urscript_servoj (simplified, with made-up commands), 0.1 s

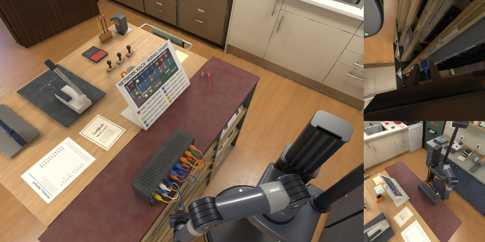R joints 38 82 80 115 -57 -22, 267 -376 678, -60 -50 -63, 65 -76 -2, 26. Torso joints 512. Base. Camera 574 -153 2005, -47 -33 -82, -58 82 0
servoj([0.6601, 1.4323, 1.3949, 2.0083, -0.9972, -0.3922])
rq_move(194)
set_torso([0.512])
set_base([0.000, 0.000, 0.0000])

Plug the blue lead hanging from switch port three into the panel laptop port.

servoj([0.6664, 1.4417, 1.3885, 2.0009, -0.9946, -0.3900])
